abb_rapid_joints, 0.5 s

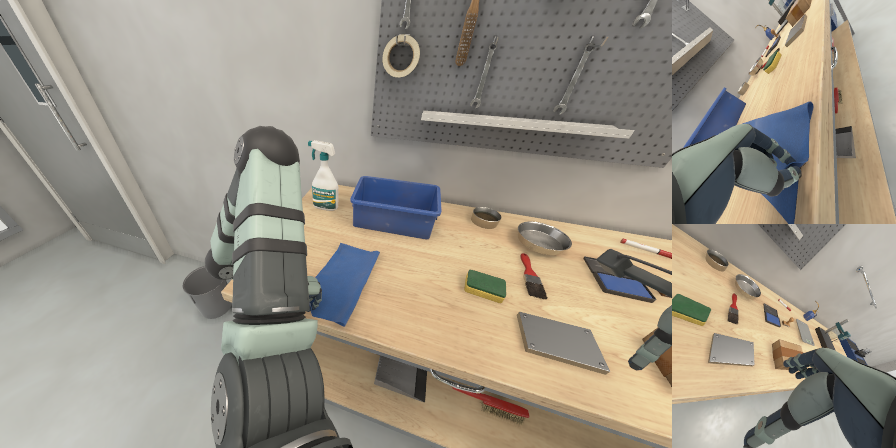R joints 140 -7 67 74 70 -19 -9, 529 56 266, 0 0 -100, 100 0 0, 81, tips 13 -10 103, 18 89 104, 3 90 105, -11 90 102. L joints 153 46 -91 133 -69 -1 -89, 207 471 13, 6 1 -100, -100 0 -6, 0, tips 14 -31 103, 15 -43 104, 5 -37 60, -9 -34 54. Torso joints 736. Camera 91 82 583, 35 72 -60, 90 -43 0
T_ROB_R: MoveAbsJ [140.2,-6.7,66.7,73.7,69.6,-19.5,-8.9], vmax, fine, tool0;
T_ROB_R: g_MoveTo 80.6;
T_ROB_R: Set_thumb [12.5,-10.3,103.3];
T_ROB_R: Set_index [17.8,89.0,104.3];
T_ROB_R: Set_middle [3.3,89.6,105.3];
T_ROB_R: Set_ring [-10.6,89.9,102.2];
T_ROB_L: MoveAbsJ [153.2,45.5,-91.3,133.0,-68.6,-1.1,-89.5], vmax, fine, tool0;
T_ROB_L: g_MoveTo 0.0;
T_ROB_L: Set_thumb [13.9,-31.4,103.4];
T_ROB_L: Set_index [15.3,-43.3,104.0];
T_ROB_L: Set_middle [5.3,-36.6,60.1];
T_ROB_L: Set_ring [-8.5,-33.7,53.7];
Set_torso [735.7];

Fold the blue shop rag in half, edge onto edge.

T_ROB_R: MoveAbsJ [140.3,-6.6,66.7,73.8,69.6,-19.5,-8.8], vmax, fine, tool0;
T_ROB_L: MoveAbsJ [156.9,45.9,-96.2,133.6,-74.5,-5.7,-92.5], vmax, fine, tool0;
T_ROB_L: Set_thumb [14.4,-42.6,99.2];
T_ROB_L: Set_index [16.4,-32.8,99.4];
T_ROB_L: Set_middle [5.3,-36.6,55.4];
T_ROB_L: Set_ring [-8.5,-33.8,49.9];
